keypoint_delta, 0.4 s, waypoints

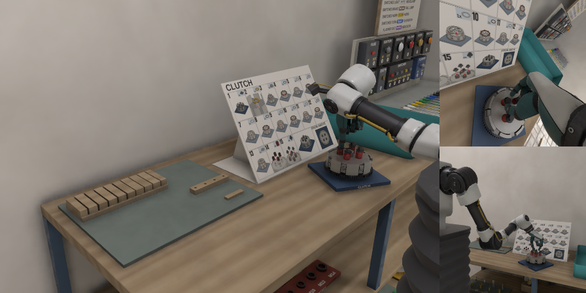R 349 410 1056, 0 100 -1, 28 1 96, 10, tips 15 29 124, 15 65 126, 6 43 72, -10 40 64, -21 39 58. Base. Camera 512, 0 37 93, 100 1 0

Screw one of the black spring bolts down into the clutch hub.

R499500500527500500472500500t500500500i500500500m500500502r500500501l500500502 B500500500
